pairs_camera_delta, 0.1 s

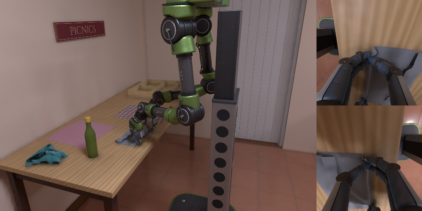R -54 160 1636, 5 94 33, 93 8 -35, 0, tips 0 -6 145, 12 4 147, -12 4 147. L -128 223 1467, 4 94 33, -93 -8 35, 0, tips 0 7 146, 12 -3 147, -12 -3 147. Base. Camera 726, -3 -94 -34

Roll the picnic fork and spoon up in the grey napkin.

R: position x=-4 y=-15 z=-5 rotation rx=-0.5 ry=+0.4 rz=-2.0 thumb thumb_x=+0 thumb_y=+14 thumb_z=-7 index index_x=+0 index_y=-12 index_z=-5 middle middle_x=+0 middle_y=-11 middle_z=-5 | L: position x=-5 y=-14 z=-3 rotation rx=-0.8 ry=+0.7 rz=-1.9 grip=+1 thumb thumb_x=+0 thumb_y=-16 thumb_z=-8 index index_x=+0 index_y=+13 index_z=-6 middle middle_x=+0 middle_y=+12 middle_z=-6 | base forward=+0 left=+0 turn_left=+0.0
